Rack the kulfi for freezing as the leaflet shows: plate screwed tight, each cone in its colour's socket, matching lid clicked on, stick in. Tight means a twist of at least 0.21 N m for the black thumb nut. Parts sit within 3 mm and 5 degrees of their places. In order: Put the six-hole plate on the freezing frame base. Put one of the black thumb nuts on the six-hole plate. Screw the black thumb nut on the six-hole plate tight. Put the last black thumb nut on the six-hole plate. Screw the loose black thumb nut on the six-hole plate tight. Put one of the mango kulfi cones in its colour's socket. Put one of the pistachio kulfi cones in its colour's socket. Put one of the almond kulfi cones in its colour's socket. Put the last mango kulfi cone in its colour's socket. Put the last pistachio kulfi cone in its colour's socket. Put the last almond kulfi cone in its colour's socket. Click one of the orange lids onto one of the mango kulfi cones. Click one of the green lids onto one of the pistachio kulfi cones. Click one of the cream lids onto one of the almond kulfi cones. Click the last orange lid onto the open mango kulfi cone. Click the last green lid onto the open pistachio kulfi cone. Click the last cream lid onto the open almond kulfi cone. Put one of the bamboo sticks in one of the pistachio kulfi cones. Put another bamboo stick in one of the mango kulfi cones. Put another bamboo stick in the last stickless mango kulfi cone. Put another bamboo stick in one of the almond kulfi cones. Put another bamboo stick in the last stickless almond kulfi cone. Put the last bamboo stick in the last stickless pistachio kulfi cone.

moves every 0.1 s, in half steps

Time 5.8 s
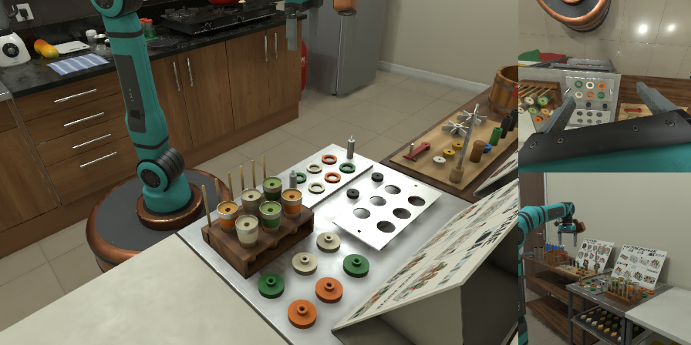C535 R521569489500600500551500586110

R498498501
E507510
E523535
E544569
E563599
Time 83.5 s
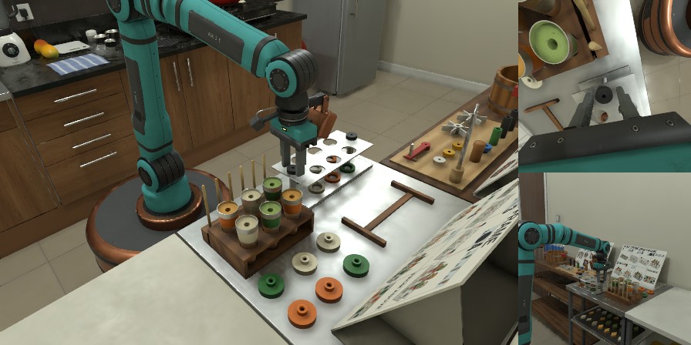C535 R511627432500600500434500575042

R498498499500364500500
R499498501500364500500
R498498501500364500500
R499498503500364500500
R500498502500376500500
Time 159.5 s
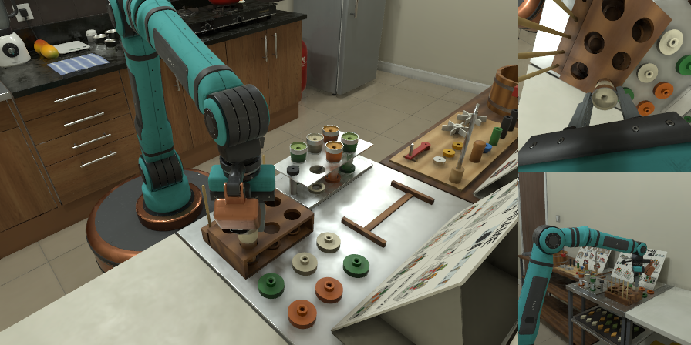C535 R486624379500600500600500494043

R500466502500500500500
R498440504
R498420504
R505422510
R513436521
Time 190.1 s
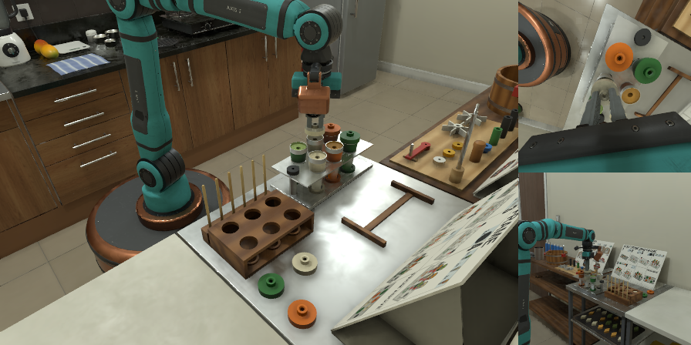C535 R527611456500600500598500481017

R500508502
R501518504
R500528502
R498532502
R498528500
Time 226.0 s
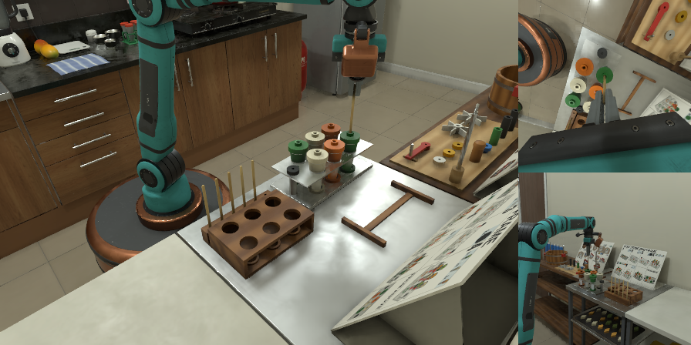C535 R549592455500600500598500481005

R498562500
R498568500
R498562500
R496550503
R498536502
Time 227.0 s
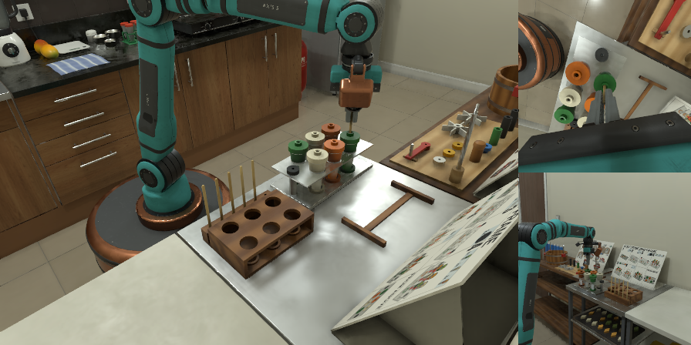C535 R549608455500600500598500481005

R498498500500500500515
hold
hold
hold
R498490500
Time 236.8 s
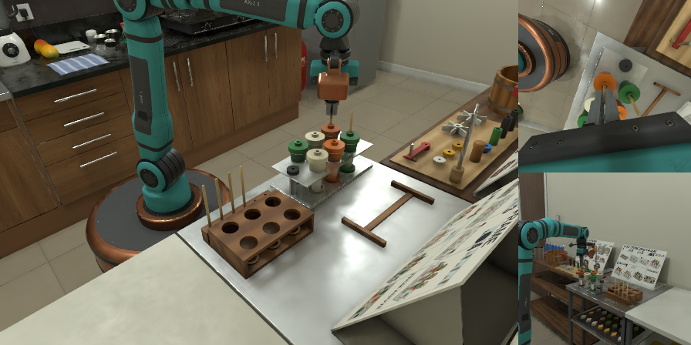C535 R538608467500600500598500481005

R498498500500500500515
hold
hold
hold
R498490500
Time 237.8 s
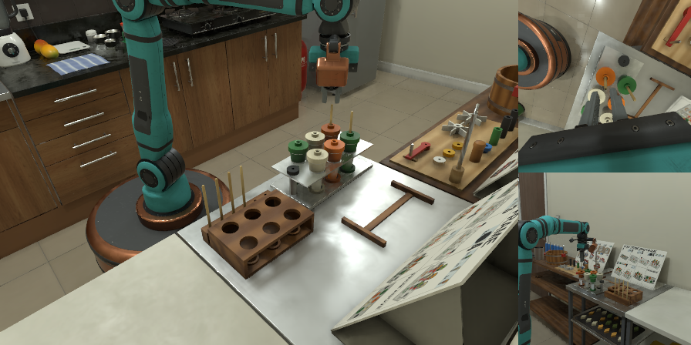C535 R536598465500600500598500481020

R425466429
R405488408
R393504398
R388514393
R388516393
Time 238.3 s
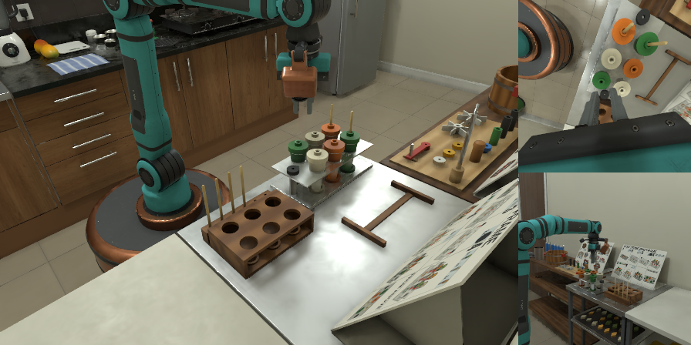C535 R516597444500600501598500481020

R386518393
R386518393
R386520391
R393522396
R401522405
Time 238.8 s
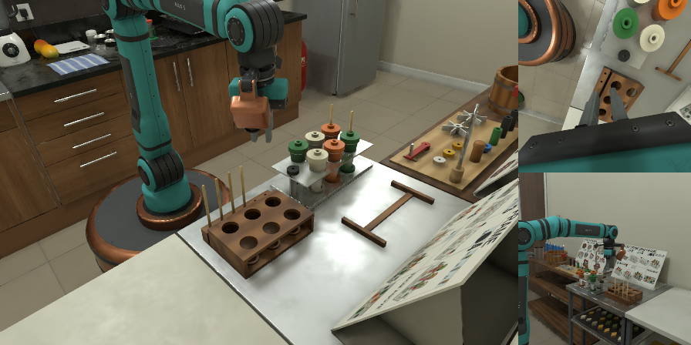C535 R492601421500600501598500481020

R420522423
R443522448
R468518471
R484510489
hold
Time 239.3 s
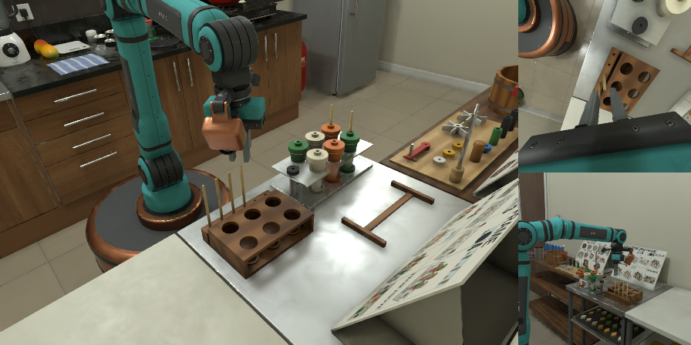C535 R482606412500600501598500481020

hold
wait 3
R501496504
hold
hold
hold
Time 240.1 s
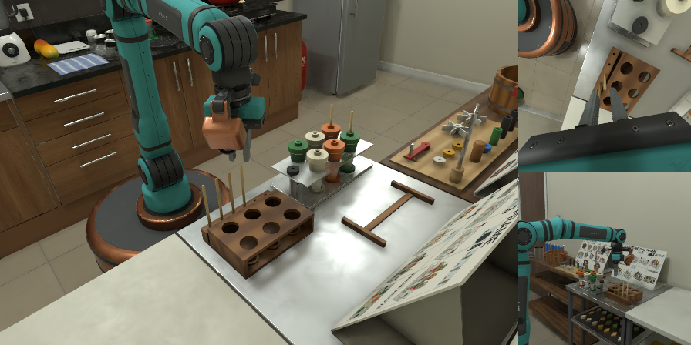C535 R483605412500600500598500481020

R501510504
R501522504
R501538504
R498546502
R498544502
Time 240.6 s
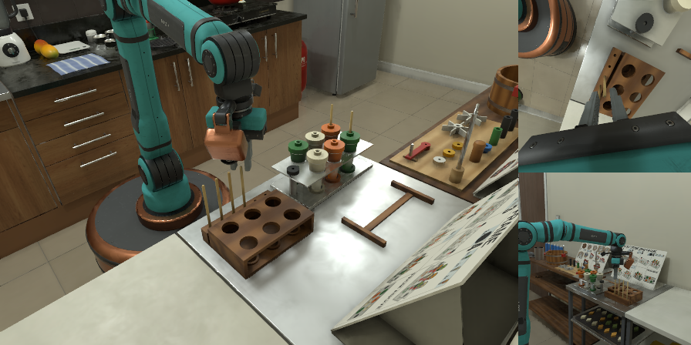C535 R483612412500600500598500481020

R498536502
R499522504
R498508502500500500480
hold
hold
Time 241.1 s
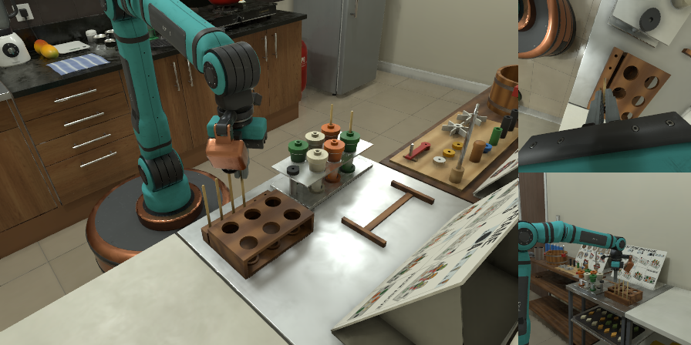C535 R483616412500600500598500481005

hold
hold
R500486502
R500472502
R498446502
R498426502
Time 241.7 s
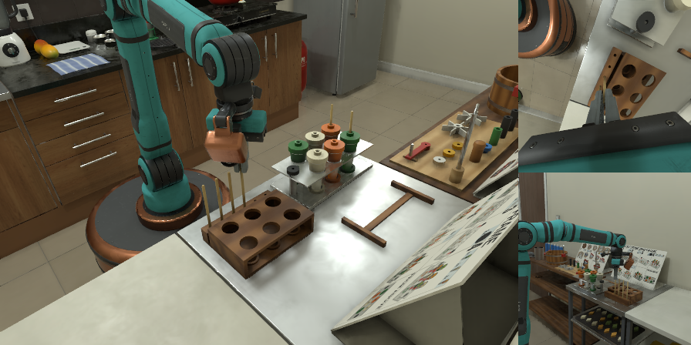C535 R483611412500600500598500481005

R499420504
R503424506
R519436515
R540446527
R569450544
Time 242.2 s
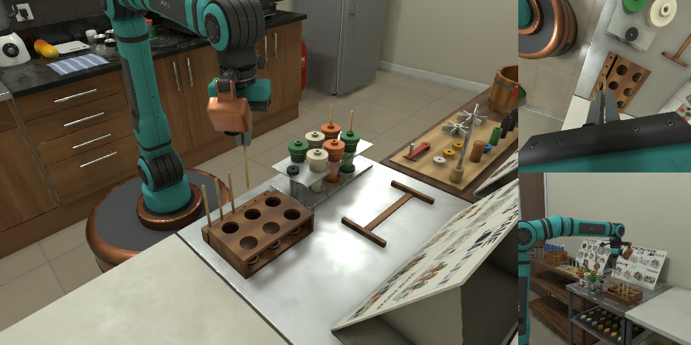C535 R487597415500600500598500481005

R592452558
R609454569
R616458574500500498500
R618460575
R618462575
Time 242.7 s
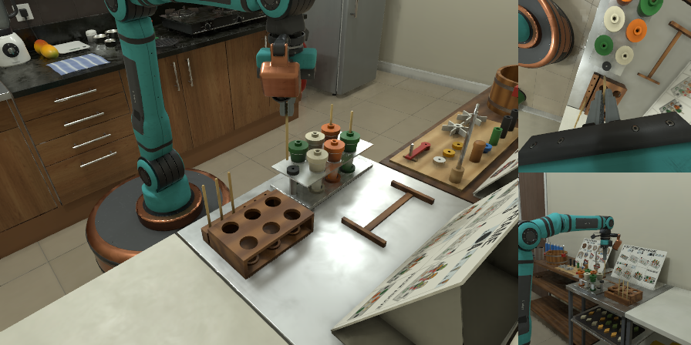C535 R511587429499600500598500481005

R618462575
R618468573
R608480567
R593492560
R565508543
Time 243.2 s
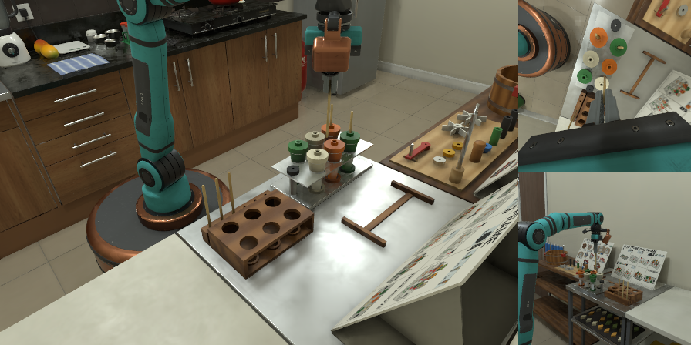C535 R534583443499600500598500481005

R537516526
R516516511
hold
hold
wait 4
R496498499
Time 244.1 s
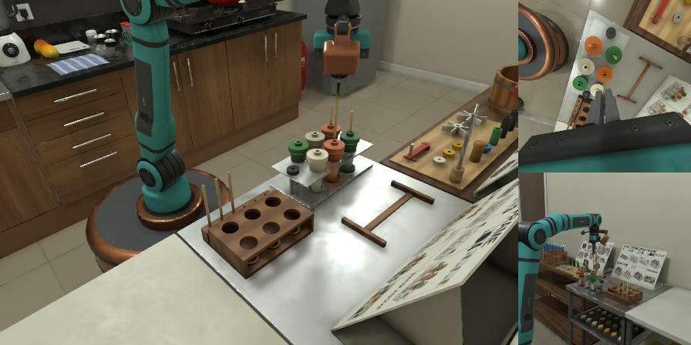C535 R537585445500600500598500481005

hold
hold
hold
hold
R500504502
R500512502
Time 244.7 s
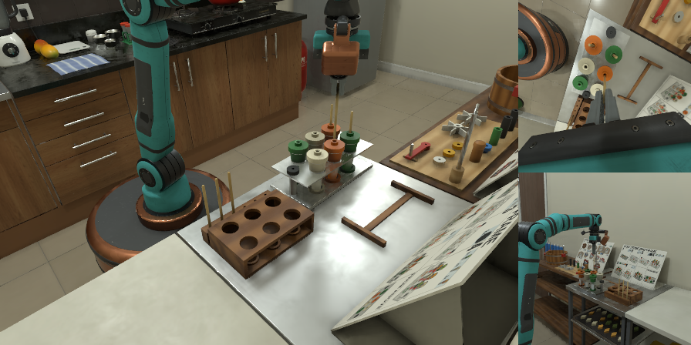C535 R537586445500600500598500481005

R500522502
R498526502
R498538502
R498550502
R498562500
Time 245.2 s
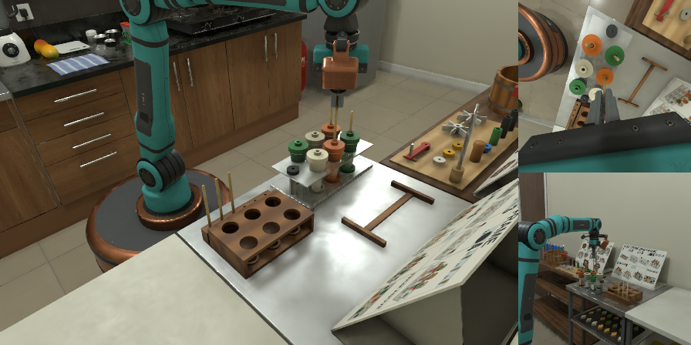C535 R537594445500600500598500481005

R498568500
R498562500
R498550500
R498536500
R498526500
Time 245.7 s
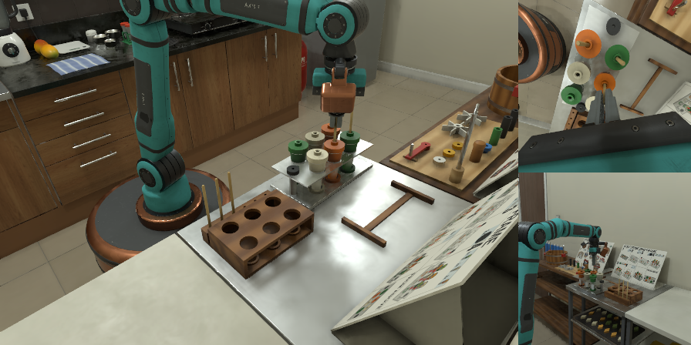C535 R537606445500600500598500481005

R498516502
hold
hold
hold
R498498500500500500515
hold
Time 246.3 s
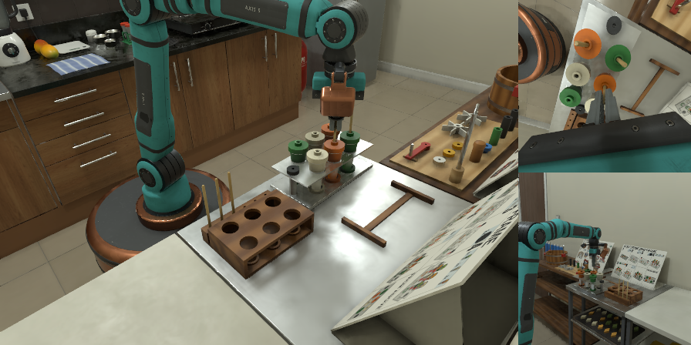C535 R537608445500600500598500481014

hold
hold
R498490502
R498478502
R498460500
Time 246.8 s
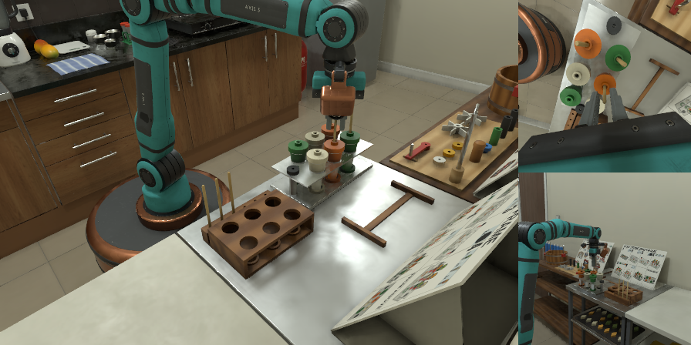C535 R537607445500600500598500481020

R496442499
R479438488
R454444472
R422464454
R397484438
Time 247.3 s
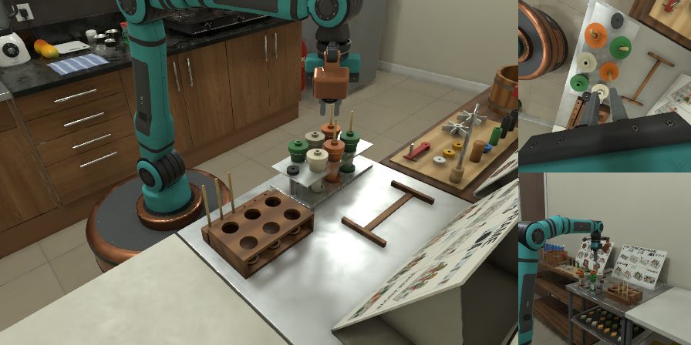C535 R531596441500600500598500481020

R382500427
R376512424
R375516422
R373518422
R373520422
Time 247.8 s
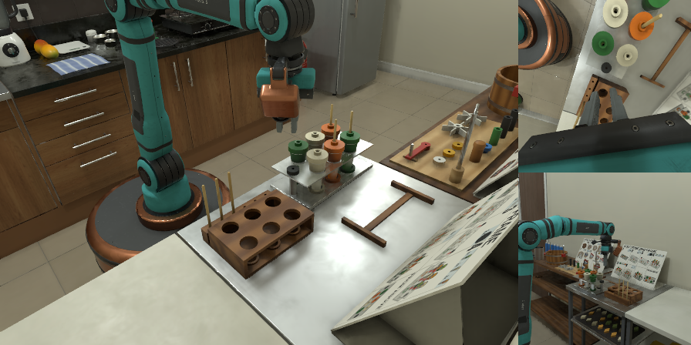C535 R505598425500600501598500481020

R373520422
R380522427
R392522433
R415522447
R440520464
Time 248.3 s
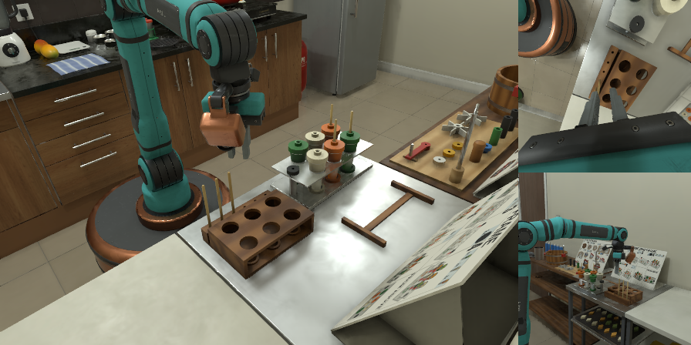C535 R481603409501600501598500481020

R466516480
hold
R494502499
hold
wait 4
R501498504
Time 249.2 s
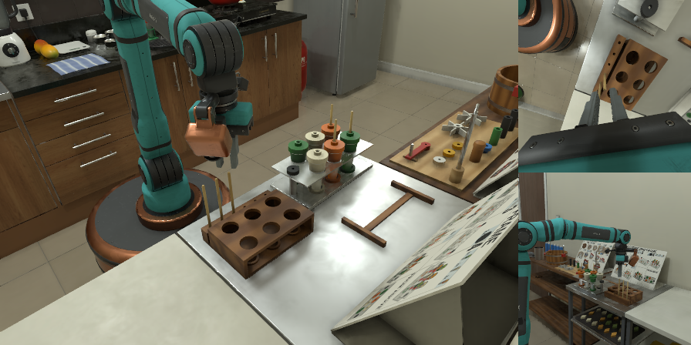C535 R477606406500600500598500481020

hold
hold
hold
R498508502
R498520502
R498536502
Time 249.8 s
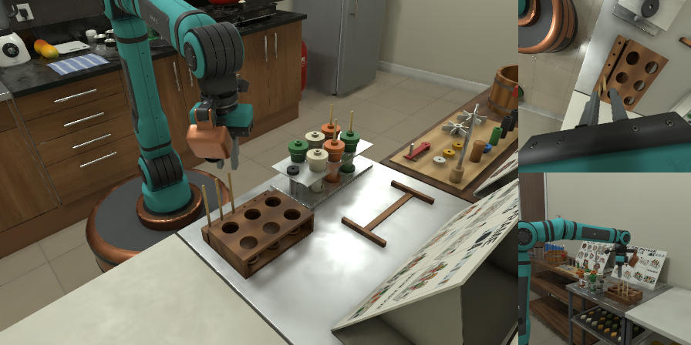C535 R477607407500600500598500481020

R499544504
R499544504
R500536502
R500522502
R500510502500500500480
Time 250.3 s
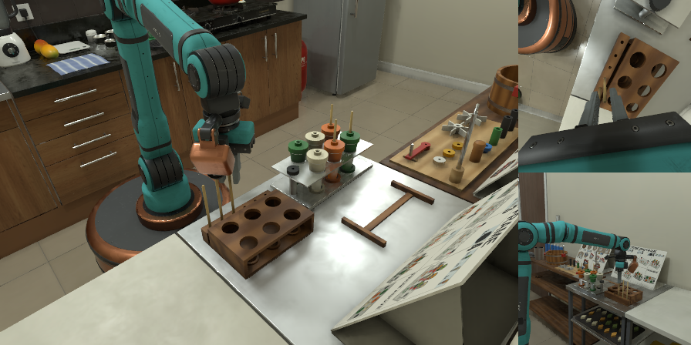C535 R477616407500600500598500481020

hold
hold
hold
R498494502
R498484502
R498468502
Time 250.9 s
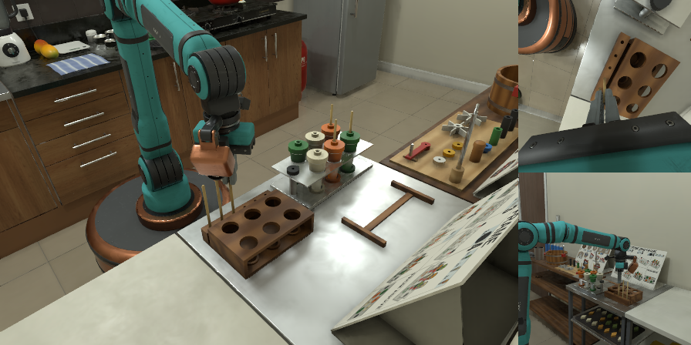C535 R477616407500600500598500481005

R498444502
R499422504
R501418504
R506424509
R523436524
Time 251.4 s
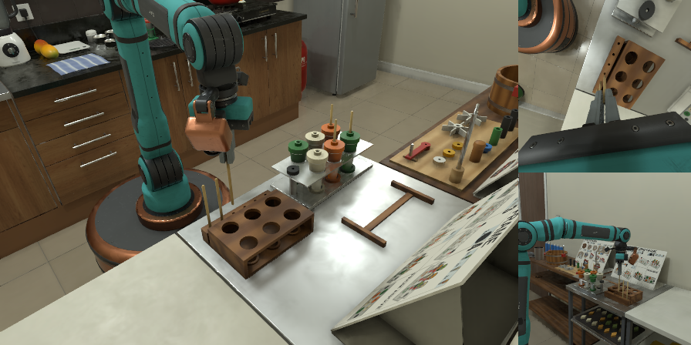C535 R477602407500600500598500481005

R543444545
R568450571
R586454590
R599458601
R601462605
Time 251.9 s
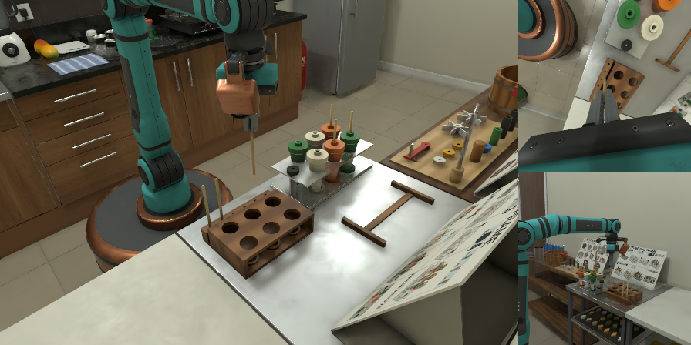C535 R491591421499600500598501481005

R604462607
R604462607
R606464606
R604468607
R598480600
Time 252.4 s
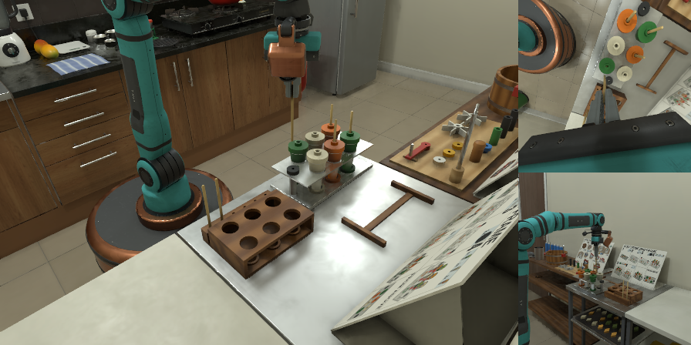C535 R514583444499600499598501481005

R586492588
R560508562
R536518538
R515516517
hold
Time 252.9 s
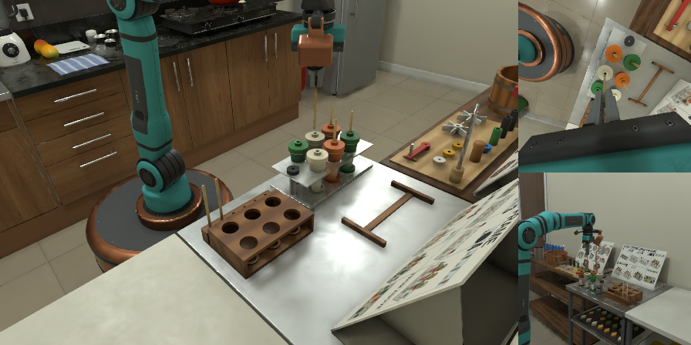C535 R527585456500600500598500481005

hold
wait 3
R496498501
R496498499
hold
hold
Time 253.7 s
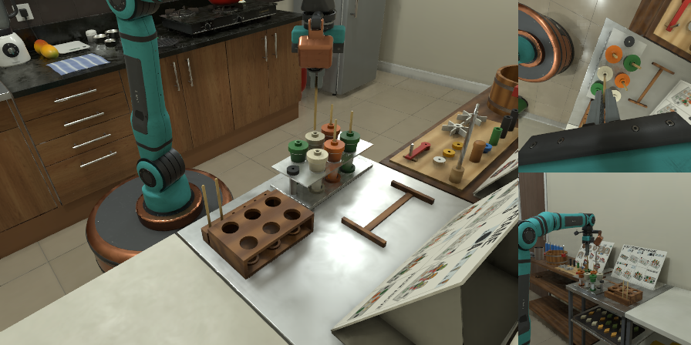C535 R527585456500600500598500481005

hold
R500506502
R500514502
R500522502
R498528500
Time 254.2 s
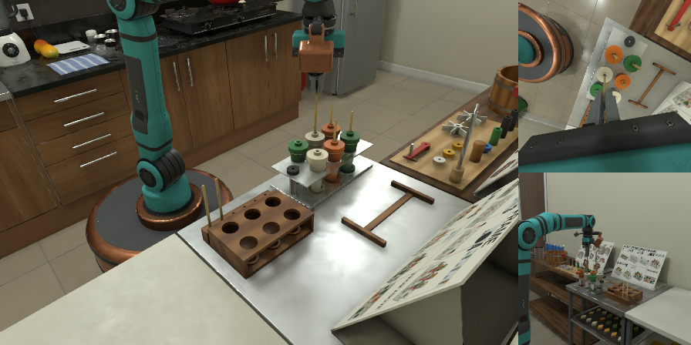C535 R527588456500600500598500481005

R498538500
R498550500
R498564502
R498568502
R498562500
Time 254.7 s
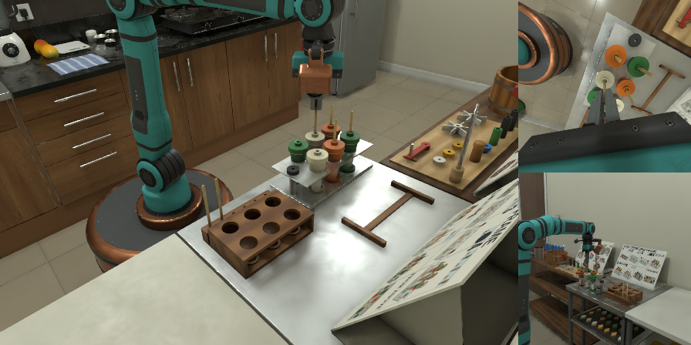C535 R527601456500600500598500481005

R498550500
R498536500
R498526502
R498514500
R498506500
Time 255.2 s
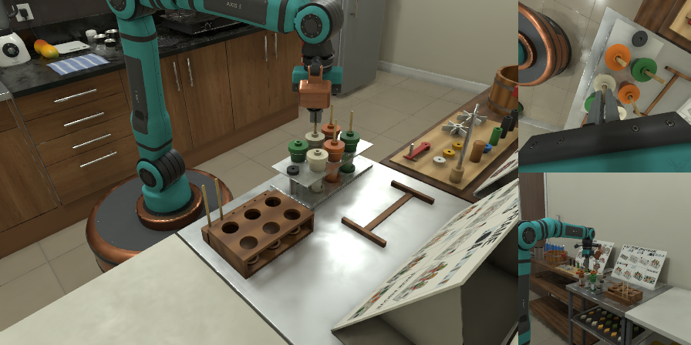C535 R527608456500600500598500481005

hold
hold
R498498502500500500515
hold
hold
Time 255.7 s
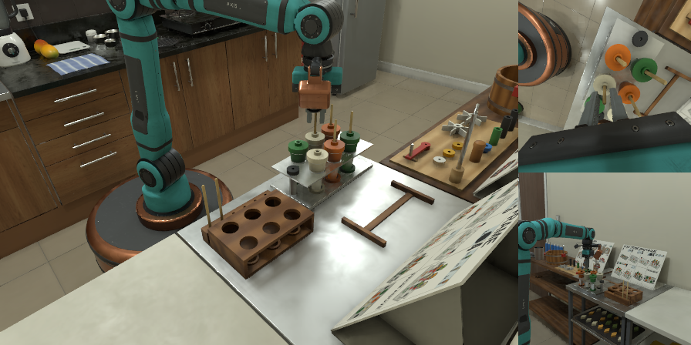C535 R527608456500600500598500481020

R498498500
R498490500
R498478500
R496458499
R493440495
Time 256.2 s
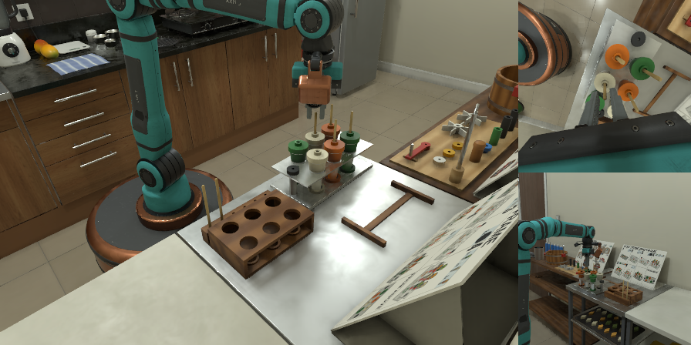C535 R527604456500600500598500481020

R478434480
R453446454
R425466429
R403488408
R391504398
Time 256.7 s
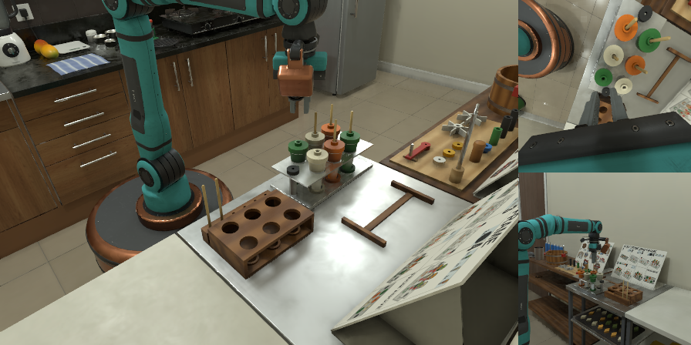C535 R514596443500600501598500481020

R386514393
R386516393
R386518393
R386520391
R386520391
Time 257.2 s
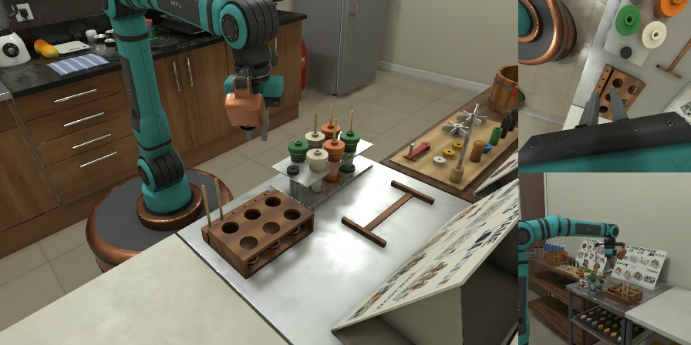C535 R490600420501600501598500481020

R391520396
R401522405
R418522424
R443522446
R466516470
